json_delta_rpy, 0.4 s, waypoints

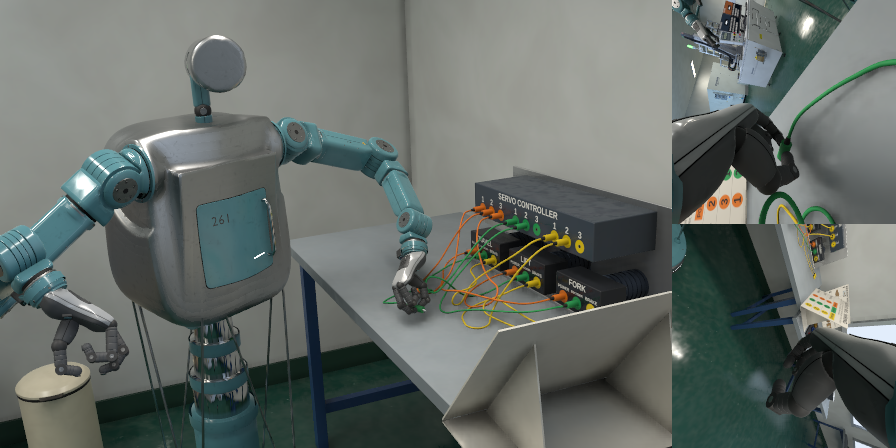R 371 -498 187, 38 -34 -86, 50 86 -12, 12, tips 17 28 107, 18 66 108, 6 44 74. L 421 286 21, 50 0 -87, 1 100 1, 3, tips 18 -33 106, 18 -59 108, 7 -44 65. Base. Camera 1282 -916 653, -65 71 -26, 75 66 -7

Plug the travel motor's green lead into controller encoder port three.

{"right": {"thumb": {"thumb_x": 0.0, "thumb_y": -0.7, "thumb_z": -0.4}, "index": {"index_x": 0.0, "index_y": -0.2, "index_z": 0.0}, "middle": {"middle_x": 0.0, "middle_y": 0.0, "middle_z": 0.1}}, "left": {"position": {"x": 5.9, "y": 10.4, "z": 40.2}, "rotation": {"roll": 1.1, "pitch": 0.8, "yaw": 3.6}, "grip": 0.00, "thumb": {"thumb_x": 1.0, "thumb_y": -12.0, "thumb_z": -6.0}, "index": {"index_x": 2.0, "index_y": 13.0, "index_z": -7.0}, "middle": {"middle_x": 0.0, "middle_y": -0.7, "middle_z": -0.7}}}
